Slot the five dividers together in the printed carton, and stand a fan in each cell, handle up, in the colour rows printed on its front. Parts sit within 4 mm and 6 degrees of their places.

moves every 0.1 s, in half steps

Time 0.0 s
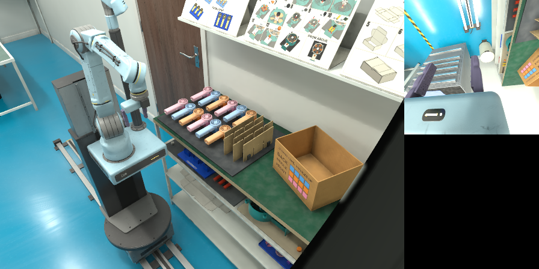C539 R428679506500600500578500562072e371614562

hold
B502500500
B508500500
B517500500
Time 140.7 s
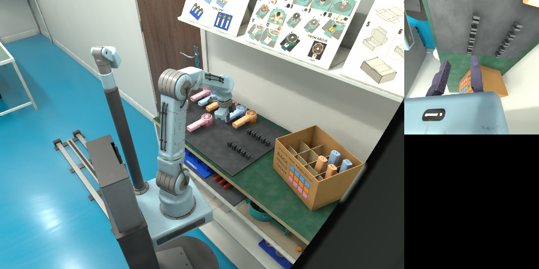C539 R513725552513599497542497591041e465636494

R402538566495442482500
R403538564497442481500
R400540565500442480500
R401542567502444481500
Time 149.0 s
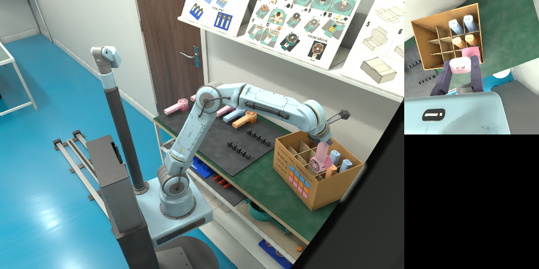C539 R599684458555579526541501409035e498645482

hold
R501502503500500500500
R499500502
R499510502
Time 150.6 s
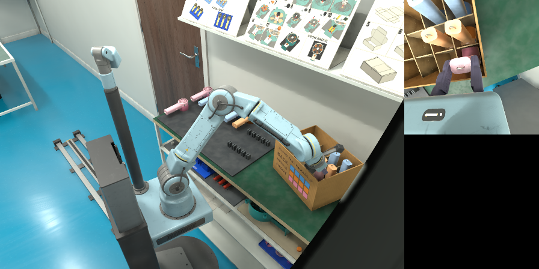C539 R602723458553583519535499406035e509651487

R497544501498508499500
R498536504498508499500
R499518502
hold
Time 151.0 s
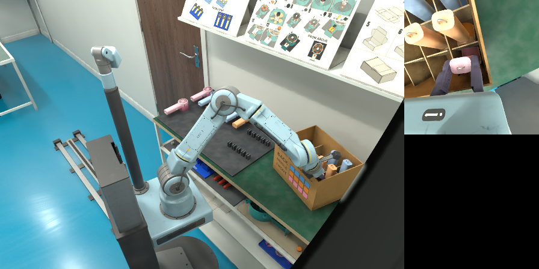C539 R601731459554583515530498405035e511653489

hold
R500500500
R500502500
R499508497503500499500
R497512497504500500500
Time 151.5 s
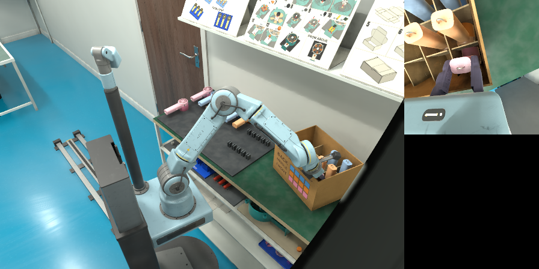C539 R601731459554582516530499405035e511653488

R497508497
R498502499500502500500
R497502501497512501500
R497502501497516501500
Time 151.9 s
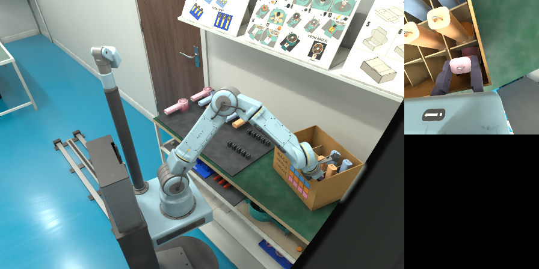C539 R601732458555582514526499403035e511653489

R497502501
hold
hold
hold
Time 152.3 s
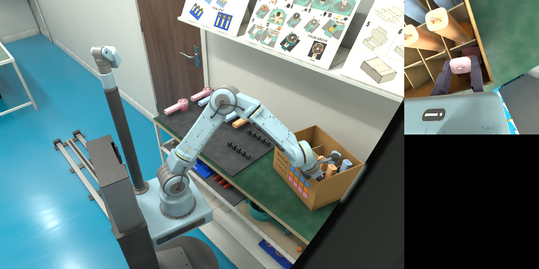C539 R601732458556582512522499403035e510653490

R498502499499504502500
R498502499497506501500
R499502502497504501500
hold
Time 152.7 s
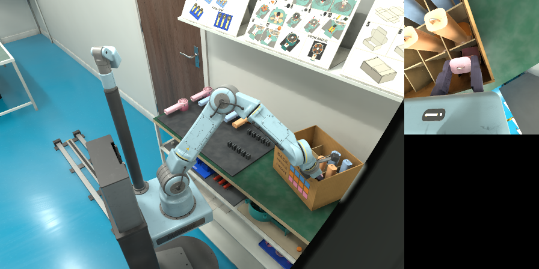C539 R600732458556582509519498402035e510653491

hold
hold
R500500500500496500500
R502498501500492500500
R502496501499492502500
